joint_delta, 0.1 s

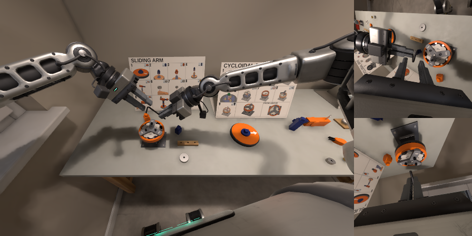R joints 97 47 -117 112 -70 20 151, 439 -42 187, 20 74 -64, -97 26 0, 5. L joints 84 33 -84 89 -63 68 -145, 454 13 239, -17 -62 -77, 20 74 -64, 29. Torso joints 458. Base. Head -14 49. Camera 116 -19 529, 64 -16 -75, -25 -97 0

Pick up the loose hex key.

R500500500500500500500495 L485484492497485480504500
